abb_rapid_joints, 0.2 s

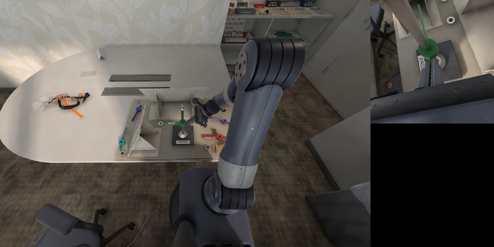R joints 2 35 108 53 53 48, 424 130 178, 0 64 -77, 100 0 1, 2. Torso joints 505. Base. Head 0 56. Camera 12 153 778, 56 0 -83, 0 -100 0
MoveAbsJ [2.2,35.0,107.9,53.2,53.3,48.2], vmax, fine, tool0;
g_MoveTo 1.7;
Set_torso [505.0];
Set_base [0.0,0.0,0.0];
Set_head [-0.1,56.1];

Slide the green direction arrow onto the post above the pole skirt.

MoveAbsJ [2.1,35.8,108.2,54.0,52.4,47.1], vmax, fine, tool0;
g_MoveTo 0.3;
Set_base [0.0,-0.1,0.0];
